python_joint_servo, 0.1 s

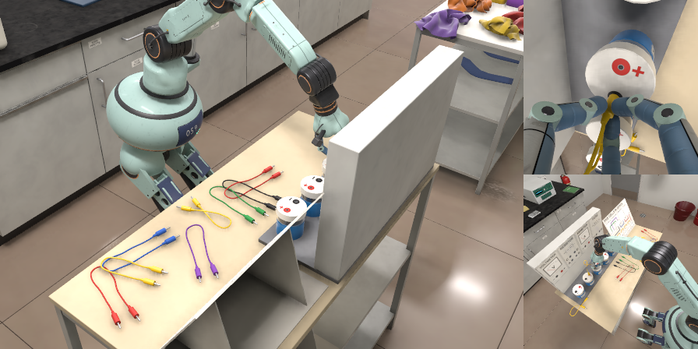R joints 17 36 71 -156 -53 -1, 625 -128 126, 28 20 -94, -86 50 -15, 7, tips 0 -13 144, 8 5 143, -10 7 144. Torso joints 205. Base. Camera 1004 -1303 984, -37 70 -61, 88 48 2
arm.servo_j([0.304, 0.621, 1.247, -2.731, -0.925, -0.012])
arm.gripper.move(0.007)
arm.move_thumb(0.000, -0.013, 0.144)
arm.move_index(0.008, 0.005, 0.143)
arm.move_middle(-0.010, 0.007, 0.144)
torso.move(0.205)
base.move(0.000, 0.000, 0.000)

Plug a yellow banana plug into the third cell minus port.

arm.servo_j([0.300, 0.633, 1.236, -2.730, -0.922, -0.010])
arm.gripper.move(0.000)
arm.move_thumb(0.000, 0.002, 0.136)
arm.move_index(-0.009, -0.005, 0.130)
arm.move_middle(0.008, -0.007, 0.130)
